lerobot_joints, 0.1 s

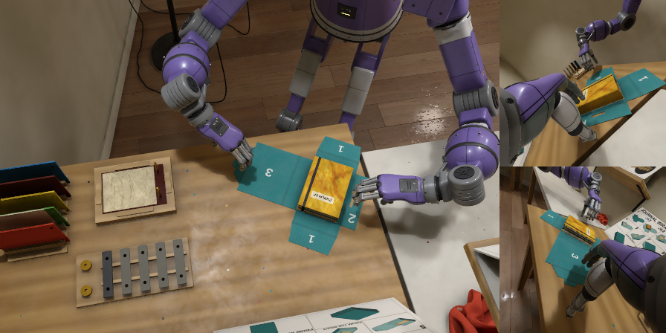R joints 63 32 -23 93 78 -87 -52, 511 -131 871, 1 12 -99, 16 98 12, 90, tips 14 -13 123, 21 93 125, 4 92 125, -13 92 122. L joints 46 40 -3 90 97 -81 -66, 493 228 876, 12 -39 -91, -28 87 -41, 66, tips 15 -1 125, 21 -83 125, 4 -82 125, -12 -84 122. Torso joints 408. Base. Camera 1033 138 1902, -43 -18 -88, -40 92 0
{"right_j1.pos": 62.5, "right_j2.pos": 31.7, "right_j3.pos": -23.1, "right_j4.pos": 92.6, "right_j5.pos": 78.3, "right_j6.pos": -86.8, "right_j7.pos": -51.6, "right_grip.pos": 94, "right_thumb_x.pos": 14.5, "right_thumb_y.pos": -12.8, "right_thumb_z.pos": 122.7, "right_index_x.pos": 20.9, "right_index_y.pos": 92.6, "right_index_z.pos": 125.4, "right_middle_x.pos": 3.9, "right_middle_y.pos": 92.3, "right_middle_z.pos": 125.3, "right_ring_x.pos": -12.5, "right_ring_y.pos": 92.1, "right_ring_z.pos": 121.5, "left_j1.pos": 45.9, "left_j2.pos": 40.0, "left_j3.pos": -2.8, "left_j4.pos": 90.3, "left_j5.pos": 97.2, "left_j6.pos": -81.3, "left_j7.pos": -65.6, "left_grip.pos": 69, "left_thumb_x.pos": 15.1, "left_thumb_y.pos": -1.5, "left_thumb_z.pos": 124.7, "left_index_x.pos": 21.0, "left_index_y.pos": -82.5, "left_index_z.pos": 125.2, "left_middle_x.pos": 4.2, "left_middle_y.pos": -82.5, "left_middle_z.pos": 125.3, "left_ring_x.pos": -12.4, "left_ring_y.pos": -83.6, "left_ring_z.pos": 121.6, "t1.pos": 408.5, "forward.pos": 0.0, "left.pos": 0.0, "turn_left.pos": 0.0}

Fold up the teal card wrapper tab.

{"right_j1.pos": 61.9, "right_j2.pos": 31.3, "right_j3.pos": -24.3, "right_j4.pos": 91.4, "right_j5.pos": 76.5, "right_j6.pos": -85.9, "right_j7.pos": -52.9, "right_grip.pos": 72, "right_thumb_x.pos": 15.5, "right_thumb_y.pos": -1.5, "right_thumb_z.pos": 124.1, "right_index_x.pos": 20.9, "right_index_y.pos": 80.6, "right_index_z.pos": 125.4, "right_middle_x.pos": 3.9, "right_middle_y.pos": 80.4, "right_middle_z.pos": 125.3, "right_ring_x.pos": -12.5, "right_ring_y.pos": 80.1, "right_ring_z.pos": 121.5, "left_j1.pos": 44.1, "left_j2.pos": 38.2, "left_j3.pos": -1.9, "left_j4.pos": 87.3, "left_j5.pos": 98.2, "left_j6.pos": -80.3, "left_j7.pos": -70.6, "left_grip.pos": 48, "left_thumb_x.pos": 15.0, "left_thumb_y.pos": -12.5, "left_thumb_z.pos": 124.6, "left_index_x.pos": 21.0, "left_index_y.pos": -70.6, "left_index_z.pos": 125.3, "left_middle_x.pos": 4.2, "left_middle_y.pos": -70.5, "left_middle_z.pos": 125.3, "left_ring_x.pos": -12.4, "left_ring_y.pos": -71.6, "left_ring_z.pos": 121.6, "t1.pos": 408.5, "forward.pos": 0.1, "left.pos": -0.1, "turn_left.pos": 0.0}
